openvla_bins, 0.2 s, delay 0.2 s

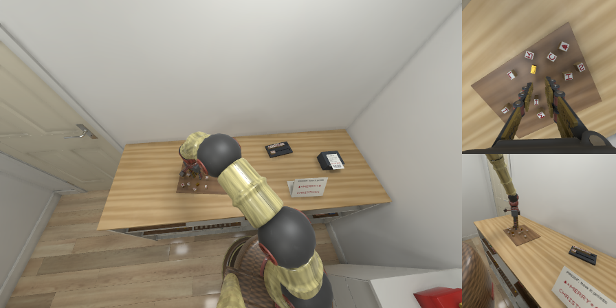R -210 138 997, 0 55 84, -87 -42 27, 28. Base. Camera 1833, 0 -55 -84

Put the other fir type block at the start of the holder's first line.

101 140 122 128 144 151 55 128 128 128
